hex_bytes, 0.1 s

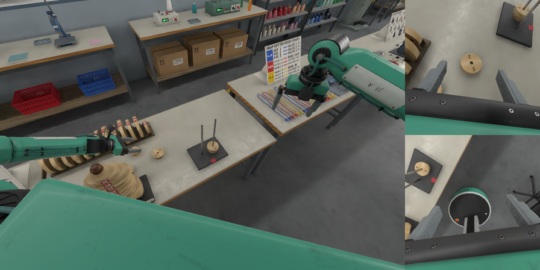R 326 403 422, 0 100 0, 95 0 -30, 110. L -368 721 475, 62 65 44, 63 -7 -78, 85. Base. Camera 1637, 0 80 60, 100 0 0

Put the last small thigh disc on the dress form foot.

8008008008008008000006DA7F079F7A97FB8843B0800800800
